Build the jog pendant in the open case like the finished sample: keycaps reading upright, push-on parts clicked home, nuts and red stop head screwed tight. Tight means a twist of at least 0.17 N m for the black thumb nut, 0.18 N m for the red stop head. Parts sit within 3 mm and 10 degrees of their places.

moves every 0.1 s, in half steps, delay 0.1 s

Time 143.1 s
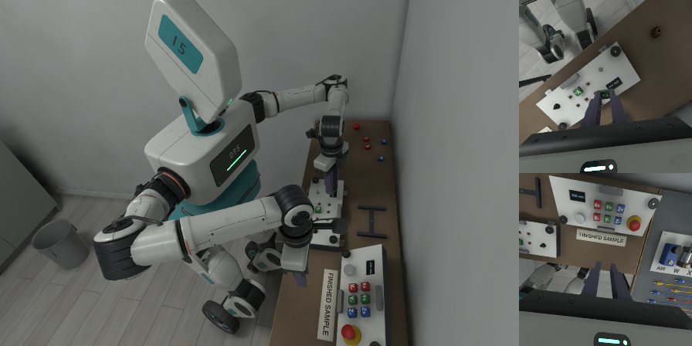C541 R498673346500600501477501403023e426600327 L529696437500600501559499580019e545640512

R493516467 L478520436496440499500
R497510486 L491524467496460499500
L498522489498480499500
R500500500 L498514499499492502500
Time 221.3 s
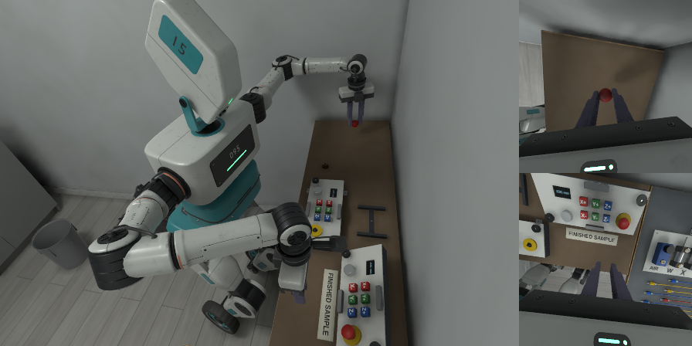C541 R497675339500600500477500403023e423603325 L569698534501600500599499512030e501638566

L443488375497442501500e532498484
L443490375497442501500e541500477
L443492375497444501500
L441494374497444503500
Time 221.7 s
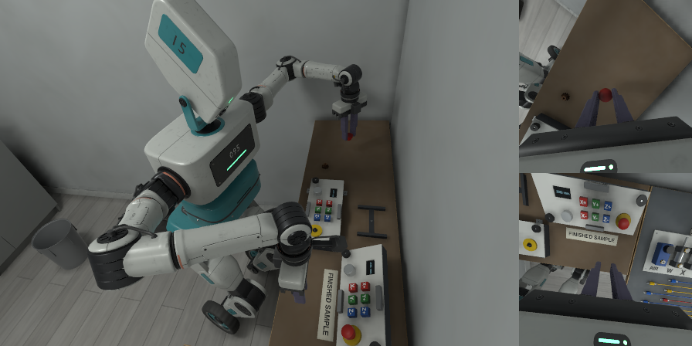C541 R497675339500600500477500403023e423602325 L557695508501600501584498555030e507637563

L441496374497444503500
L443498375497446501500
Re500498500 L443498375499446502500e582488420
L441498374499444502500
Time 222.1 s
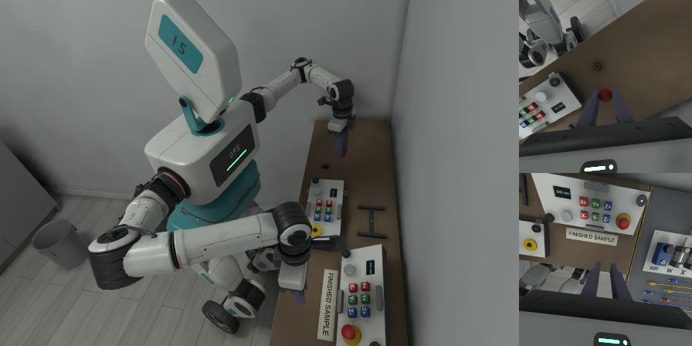C541 R497675339500600500477500403023e423602325 L545694481501600500554499584030e522637552

L443498375498444499500
L443502377497444501500
L443502377497444501500e556484372
L443504375497442501500
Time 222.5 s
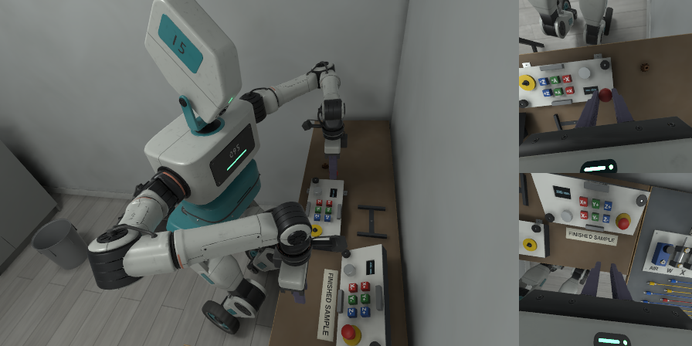C541 R497675339500600500477500403023e423602325 L533694454501600501515499599030e540634528

L444504378498442499500
L444506380497440501500
L447508383497440501500
L454512396498444499500
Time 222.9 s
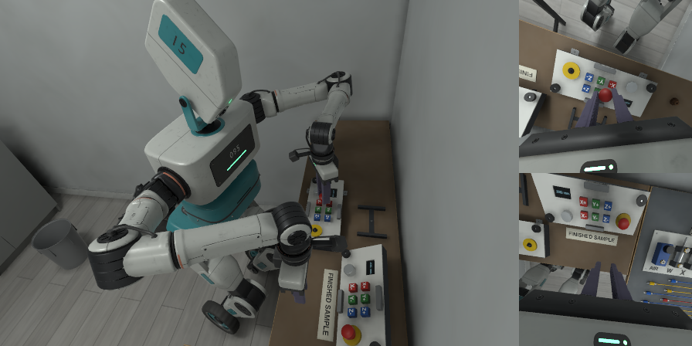C541 R497675339500600500477500403023e423602325 L521695427500600501471499596030e547632497

L463514413498448499500
L474514440497456501500
L486512464497466501500
L495508485498482499500
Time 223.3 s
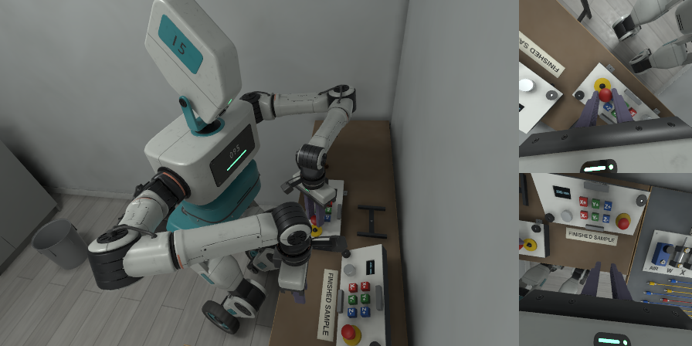C541 R497675339500600500477500403023e423602325 L512697408500600501437499578030e545632476

L500504496
hold
L500500500
hold
L500504500
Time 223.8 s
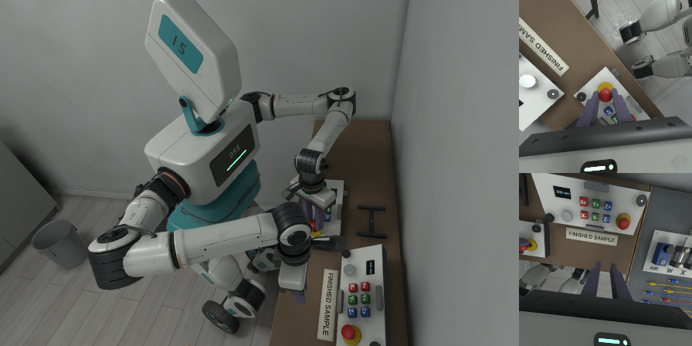C541 R497675339500600500477500403023e423602325 L512698406500600500431500573030e544632474

L500508500
L500510500
L498510499
L500510500
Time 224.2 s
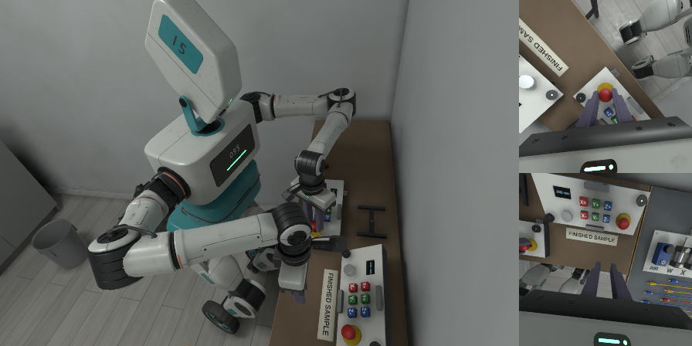C541 R497675339500600500477500403023e423602325 L512700406500600500431500573030e544633474

L500508500
L500506500
L500502500
hold
hold
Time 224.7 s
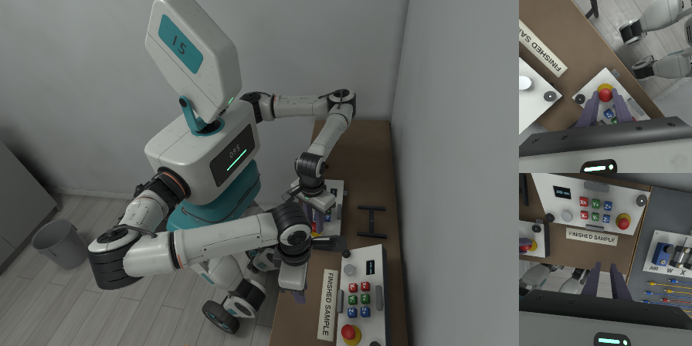C541 R497675339500600500477500403023e423602325 L512702406500600500431500573030e544634474

L500502500500550500500
L500502500500600500500
L500502500500616500500
L500502500500618500500
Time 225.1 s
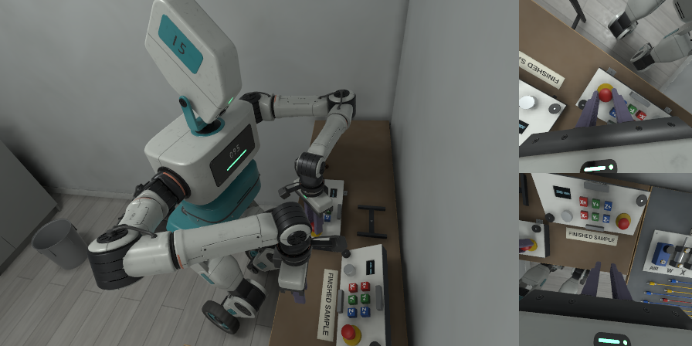C541 R497675339500600500477500403023e423602325 L512702406500600500462500592030e544634474

L500502500500620500500
L500502500500620500500e501498503
L500502500500618500500
L500502500500618500500
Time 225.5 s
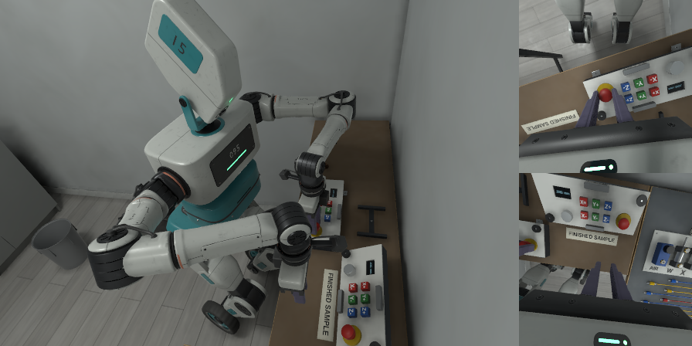C541 R497675339500600500477500403023e423602325 L512702406500600500549500587030e544635474

L502502501500618500500
L502502501500618500500
L502502501501618498500
L502502501501620498500
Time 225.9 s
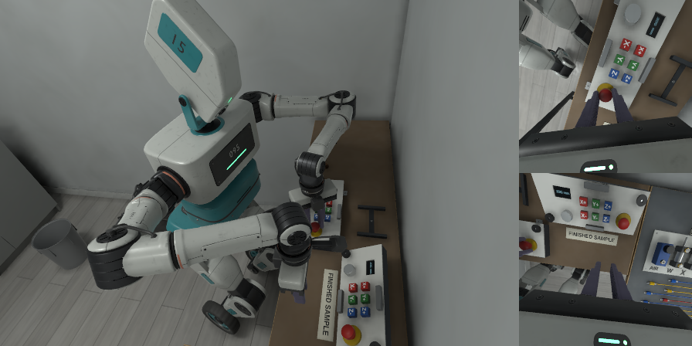C541 R497675339500600500477500403023e423602325 L512702406500600500599500517030e544635474

L502502501501620498500
L502502501501618498500
L502500501501618498500
L502500501501618498500
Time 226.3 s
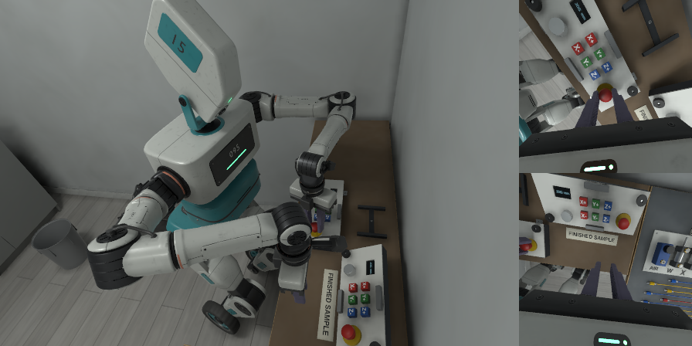C541 R497675339500600500477500403023e423602325 L512702406500600500574500433030e544636474

L502500501500618500500
L502500501500618500500
L502500501499618497500
L500500500498620499500
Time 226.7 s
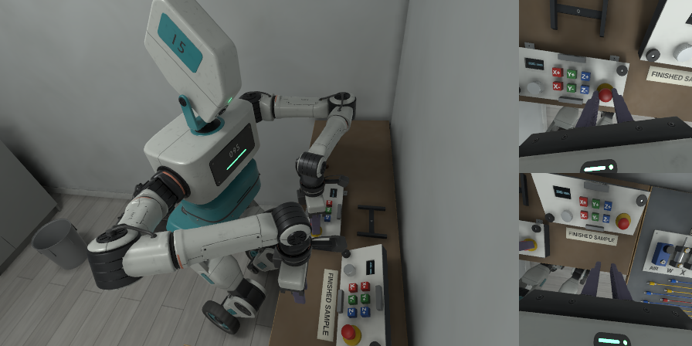C541 R497675339500600500477500403023e423602325 L512702406500600500494500400030e544637474

L500500500500620500500
L500500500500610500510
L500500500500568500500
L500500500500524500500
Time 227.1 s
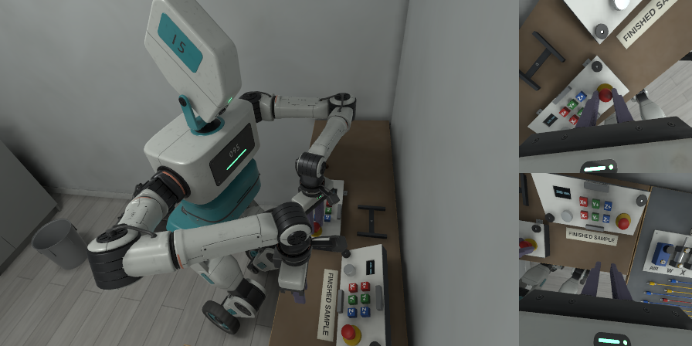C541 R497675339500600500477500403023e423602325 L512702406500600500419500441030e544637474

hold
L501500498500492500500
L500500500500450500500
L500500500500404500500e499490502
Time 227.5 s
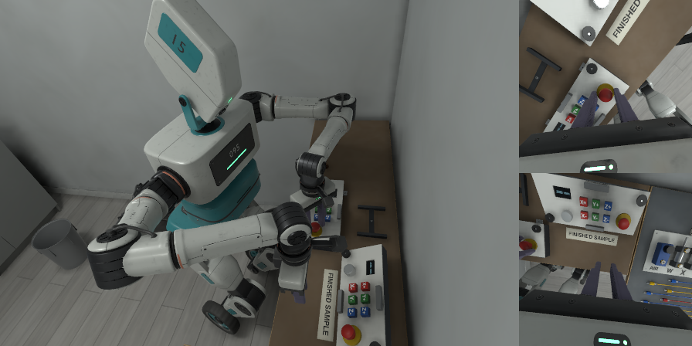C541 R497675339500600500477500403023e423602325 L512702406500600500415500448040e544637474

L500500500498384499500
L502500501500382500500
L500500500500382500500
L500500500500382500500
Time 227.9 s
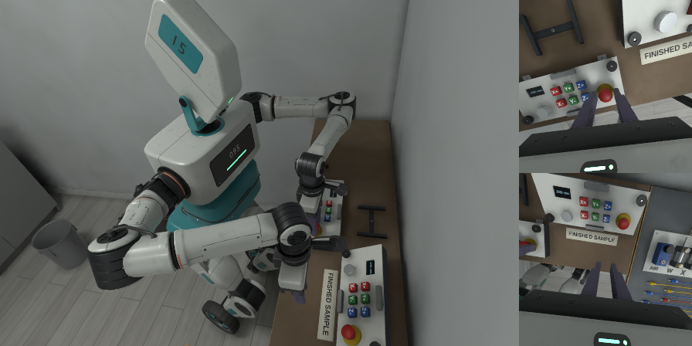C541 R497675339500600500477500403023e423602325 L512702406500600500477500403040e544636474

L499500502500382500500
L499500502500382500500
L500500500498382499500
L500500500498380499500
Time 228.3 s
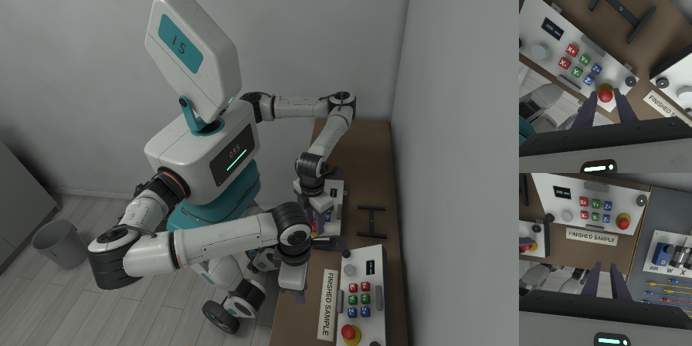C541 R497675339500600500477500403023e423602325 L512702407500600500562500422040e544636474

L500500500499380502500
L500500500499382502500e500494500
L500500500500382500500
L498500499500382500500
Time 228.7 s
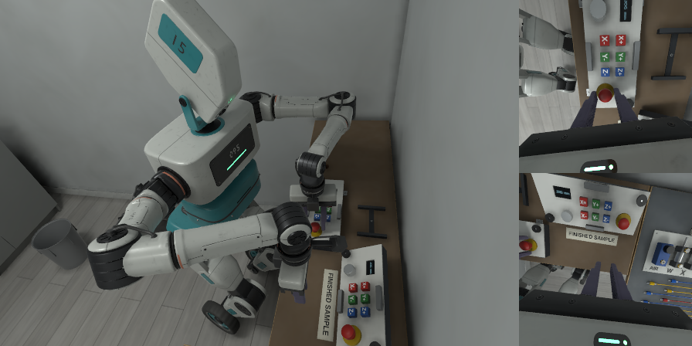C541 R497675339500600500477500403023e423602325 L512702406500600500600500500040e544636474

L498502499500382500500
L500500500500382500500
L500500500500382500500e498492499
L500500500500382500500
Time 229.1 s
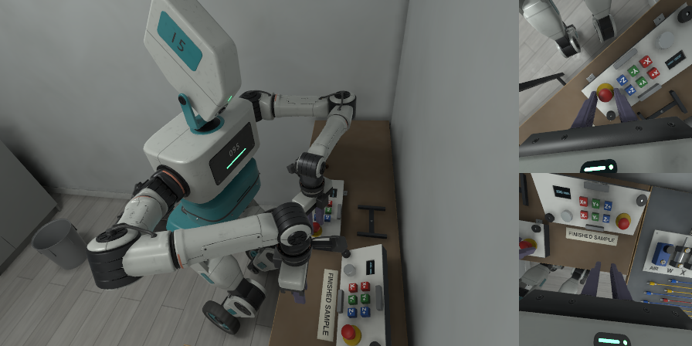C541 R497675339500600500477500403023e423601325 L512702406500600500562500578040e544635474

L500498500500382500500
L500496500500382500500
L500500500500382500500
L501502498500388500480
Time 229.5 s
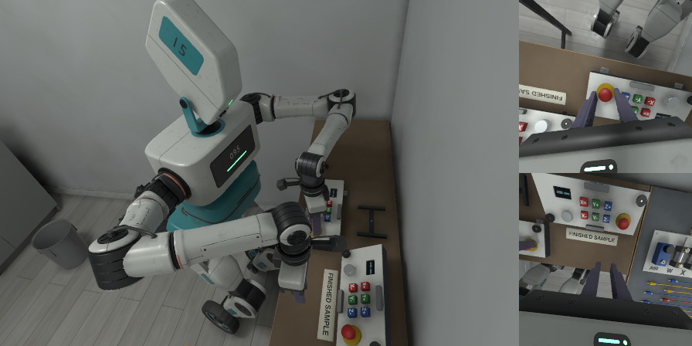C541 R497675339500600500477500403023e423603325 L512702406500600500478500598040e544634474

L500502500500430500500
hold
hold
L500500500500500500500
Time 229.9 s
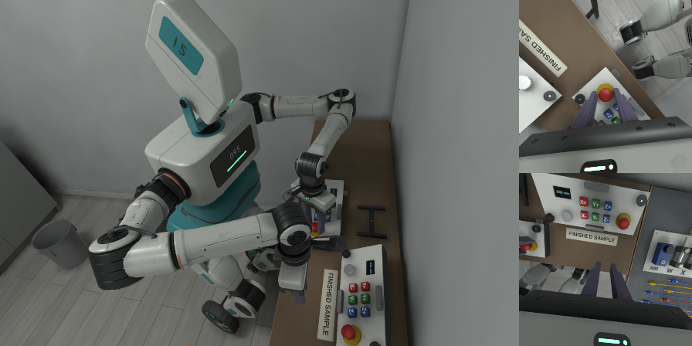C541 R497675339500600500477500403023e423603325 L512702406500600500431500573034e544634474

hold
hold
hold
L500500500500550500500
L500500500500600500500
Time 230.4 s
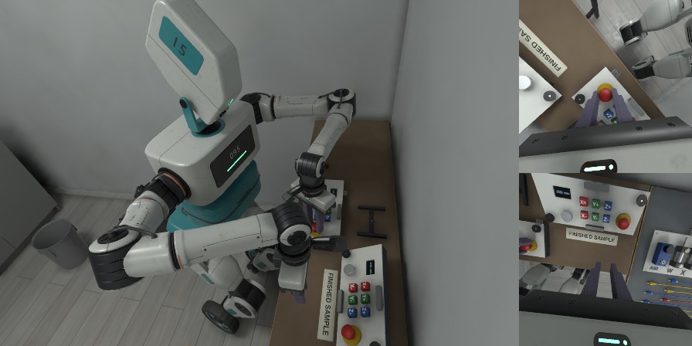C541 R497675339500600500477500403023e423603325 L512702406500600500435500576030e544634474

L500500500500618500500
L500500500500618500500
L500500500500618500500
L500500500500618500500
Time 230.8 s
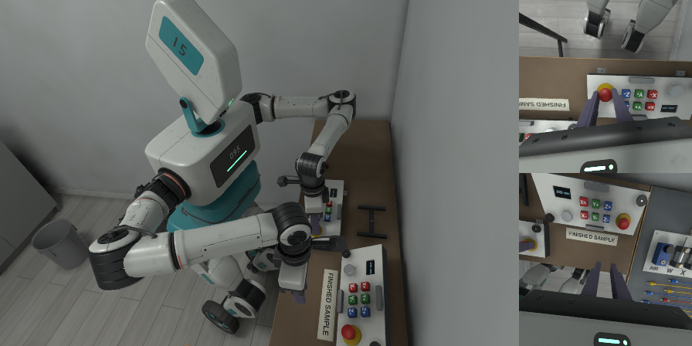C541 R497675339500600500477500403023e423603325 L512702406500600500517500599030e544635474

L500500500500618500500
L500500500501618498500
L500500500501620498500
L500500500500620500500
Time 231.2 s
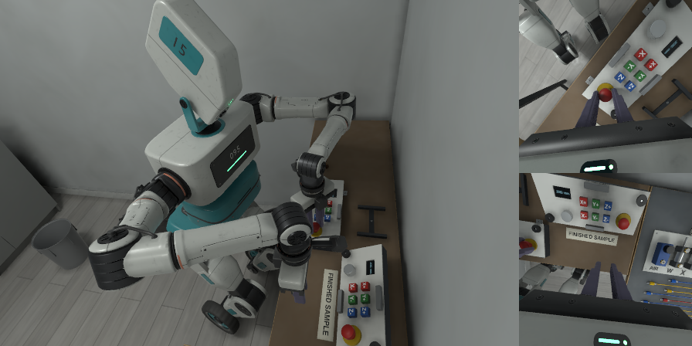C541 R497675339500600500477500403023e423603325 L512702406500600500588500548030e544636474

L500500500500618500500
L500500500501618498500
L502500501501618498500e500494500
L502500501500618500500
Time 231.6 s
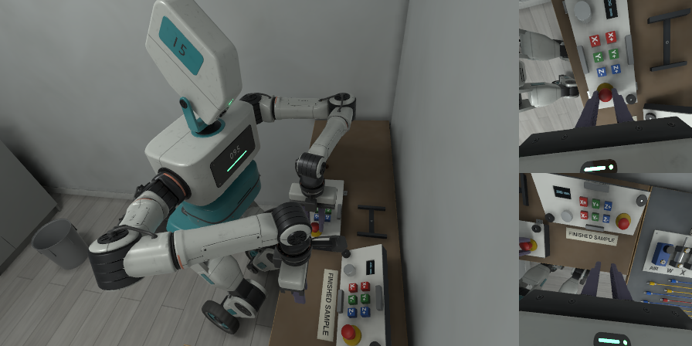C541 R497675339500600500477500403023e423603325 L512702406500600500592500461030e544637474

L502500501500618500500
L502500501501618498500
L502500501500620500500
L502500501500620500500
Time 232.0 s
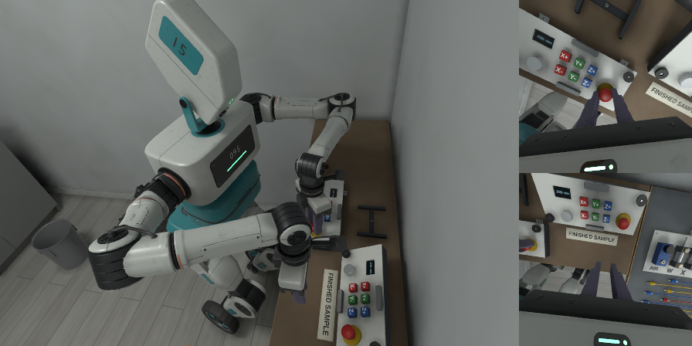C541 R497675339500600500477500403023e423603325 L511702406500600500527500404030e544637474

L502500501498618499500
L502500501498618499500
L502500501498618499500
L502500501498610499510
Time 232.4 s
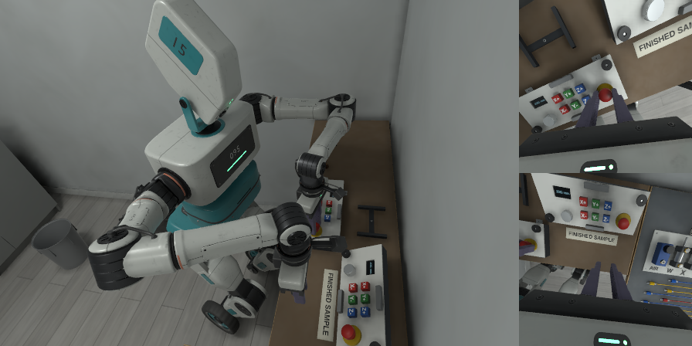C541 R497675339500600500477500403023e423603325 L512702406500600500442500419030e544638474

L501500498500570500500
hold
hold
L500500500498492499500
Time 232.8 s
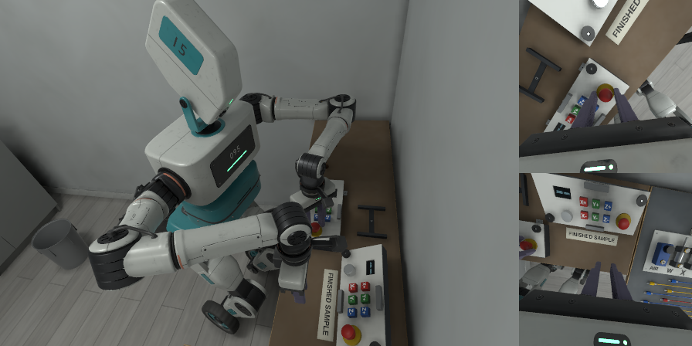C541 R497675339500600500477500403023e423603325 L512702406500600501413500450040e544638474

L500500500498450499500
L500500500500406500500
L500500500500386500500e500494500
L500500500500382500500
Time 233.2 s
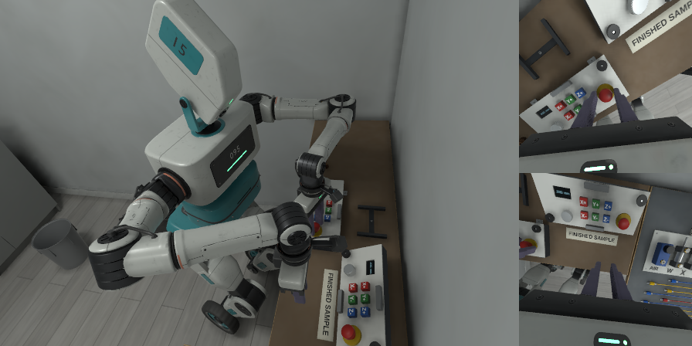C541 R497675339500600500477500403023e423603325 L512702406500600500446500416040e544638474

L500498500500380500500
L500500500500380500500
L500500500498382499500
L500500500498382499500e501496503
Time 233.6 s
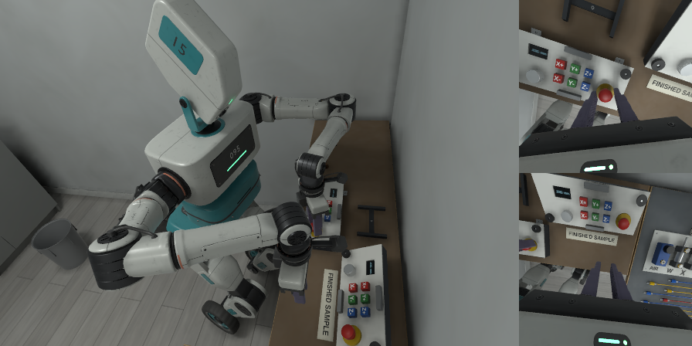C541 R497675339500600500477500403023e423603325 L512702406501600500533500406040e544637474

L500500500499382502500
L498500499499382502500
L499502502500382500500e499494502
L500500500500382500500
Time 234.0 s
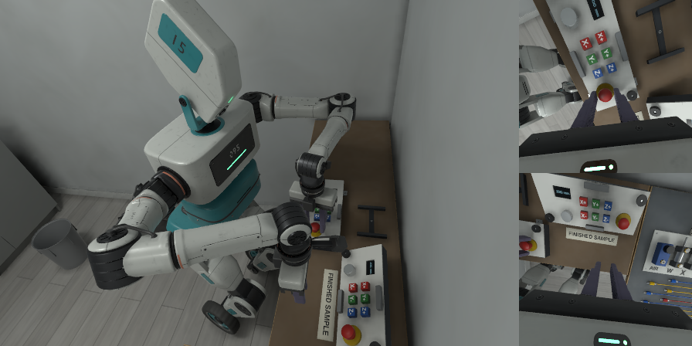C541 R497675339500600500477500403023e423602325 L512702406500600500594500467040e544637474

L500498500500382500500
L500496500498380499500
L500500500500380500500
L500500500500382500500
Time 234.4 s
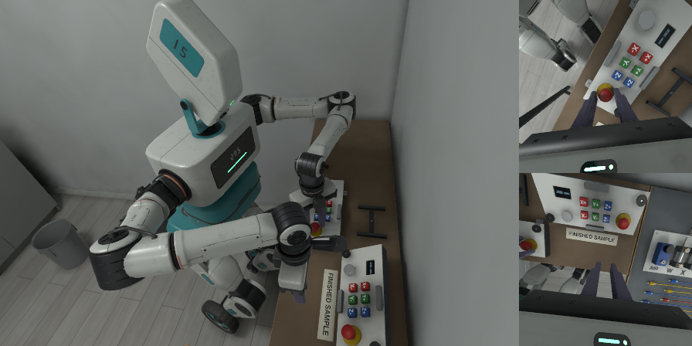C541 R497675339500600500477500403023e423604325 L512702406500600500584500554040e544636474

L500500500500382500500
L500500500500382500500
L500502500500382500500
L500502500500382500500
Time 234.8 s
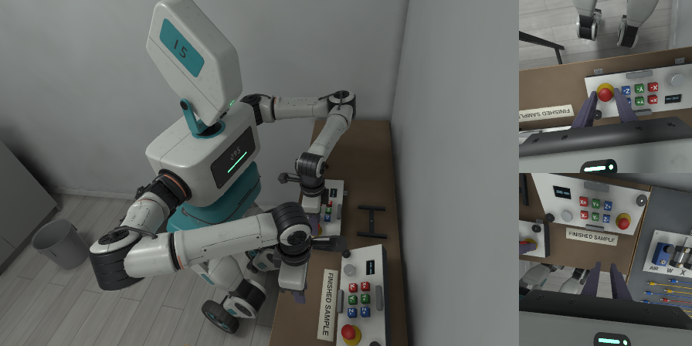C541 R497675339500600500477500403023e423604325 L512702406500600500511500599040e544635474

L500500500500382500500
L500500500500390500480
L500500500500432500500
L500500500500476500500
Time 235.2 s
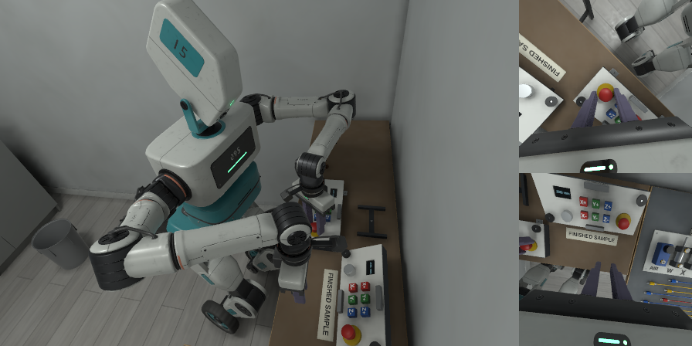C541 R497675339500600500477500403023e423604325 L512702406500600500435500576040e544635474

hold
hold
L500500500
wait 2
L500500500500550500500
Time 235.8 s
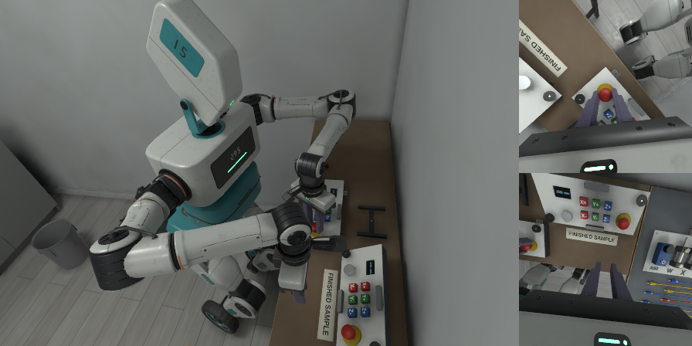C541 R497675339500600500477500403023e423604325 L512702406500600500431500573030e544635474

L500500500500600500500
L500500500500616500500
L500500500500618500500
L500500500500620500500
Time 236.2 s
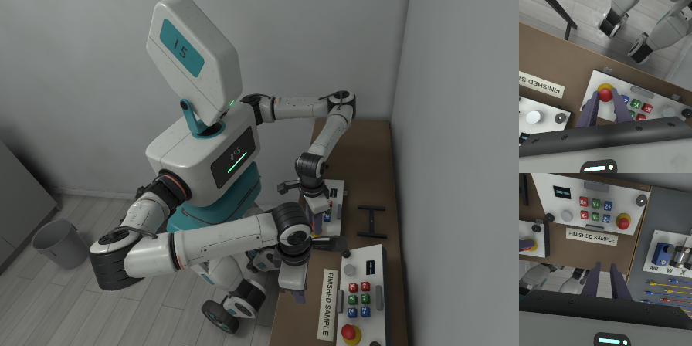C541 R497675339500600500477500403023e423604325 L512702406500600500483500599030e544636474

L500500500500618500500
L500500500500618500500
L500500500500618500500
L500500500501618498500
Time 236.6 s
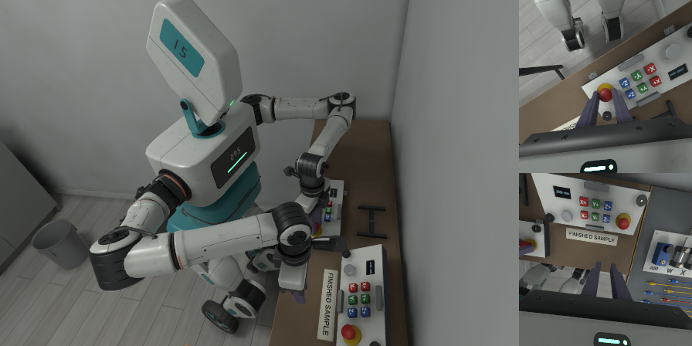C541 R497675339500600500477500403023e423604325 L512702406500600500567500574030e544637474

L500500500501620498500
L500500500500620500500
L500500500501618498500
L502500501501618498500
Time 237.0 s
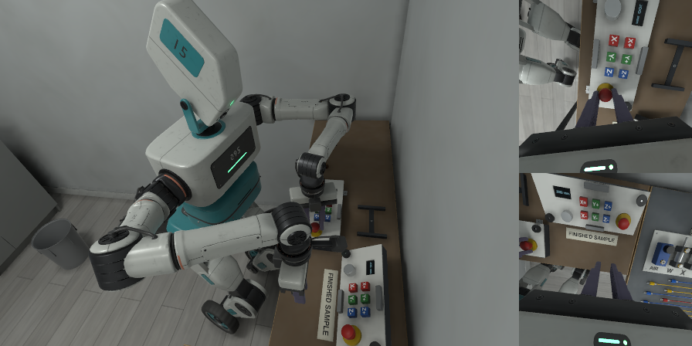C541 R497675339500600500477500403023e423604325 L512702406500600500600500494030e544638474

L502500501500618500500e500498500
L502500501500618500500
L502500501501618498500
L502500501501620498500
